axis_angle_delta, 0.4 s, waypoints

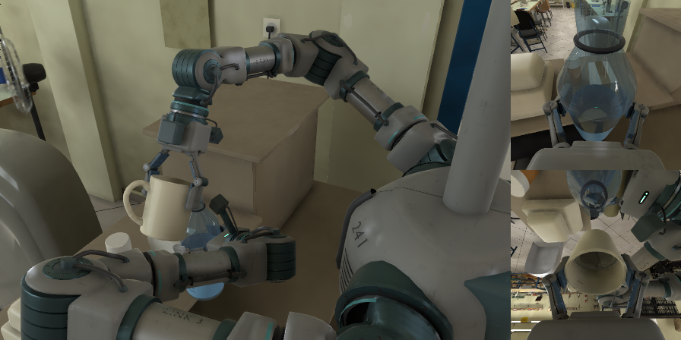R 416 65 503, -2 51 -86, -100 -4 -1, 78. L 432 -6 352, 92 -19 -35, -20 -98 0, 76. Base. Camera 0 490 901, 43 -74 -51, -87 -50 -1

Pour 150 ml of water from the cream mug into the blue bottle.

right position: -0.1 -0.8 -1.8; rotation: 1.00 0.03 0.04 5.5; gripper: 6.8
left position: 0.0 0.0 0.0; rotation: 0.05 -0.18 0.98 0.9; gripper: 6.6
base: 0.0 0.0 0.0
